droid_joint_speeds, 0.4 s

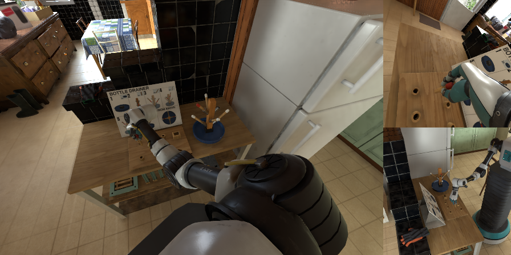R joints 37 -2 64 17 -71 -30, 617 -160 135, -5 1 -100, 86 50 -4, 5, tips 15 36 124, 24 53 125, 7 58 125, -10 40 63, -21 39 57. Torso joints 457. Base. Head -42 48. Camera 51 -54 778, 50 -44 -75, -67 -75 0

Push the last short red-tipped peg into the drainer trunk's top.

[0.03, 0.35, 0.32, 0.05, -0.47, 0.67, 1.00, 0.000, 0.002, -0.001, 0.000, -0.004, -0.001, -0.001, -0.003, -0.002, 0.000, 0.000, -0.011, 0.000, 0.001, -0.007, 0.000, 0.000, 0.000, 0.000, 0.00, 0.00]
